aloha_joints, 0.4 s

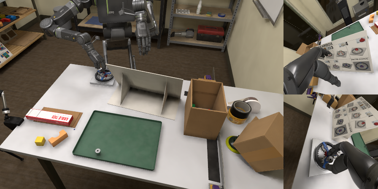R joints 53 54 -65 114 57 -55 14, 445 -163 66, -1 -1 -100, 72 69 -1, 29, tips 15 25 124, 24 68 125, 7 69 126, -10 42 61, -21 41 56. L joints 70 -1 -22 79 11 -106 23, 621 82 305, 0 0 -100, -100 0 0, 96, tips 15 12 123, 21 -106 124, 4 -106 125, -13 -107 122, -28 -104 102. Torso joints 260. Base. Camera 1615 -94 871, -72 14 -67, 17 98 2
[1.225, -0.013, -0.390, 1.380, 0.186, -1.858, 0.405, 1.00, 0.015, 0.012, 0.123, 0.021, -0.106, 0.124, 0.004, -0.106, 0.125, -0.013, -0.107, 0.122, -0.028, -0.104, 0.102, 0.927, 0.949, -1.141, 1.996, 0.994, -0.958, 0.240, 0.30, 0.015, 0.025, 0.124, 0.024, 0.068, 0.125, 0.007, 0.069, 0.126, -0.010, 0.042, 0.061, -0.021, 0.041, 0.056, 0.260, 0.000, 0.000, 0.000]

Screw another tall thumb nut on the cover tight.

[1.226, -0.012, -0.390, 1.381, 0.186, -1.860, 0.405, 1.00, 0.015, 0.012, 0.123, 0.021, -0.106, 0.124, 0.004, -0.106, 0.125, -0.013, -0.107, 0.122, -0.028, -0.104, 0.102, 1.113, 0.888, -1.267, 1.701, 1.715, -1.040, -0.869, 0.31, 0.014, 0.025, 0.124, 0.024, 0.068, 0.125, 0.007, 0.068, 0.125, -0.010, 0.041, 0.065, -0.022, 0.040, 0.059, 0.260, 0.000, 0.000, 0.000]
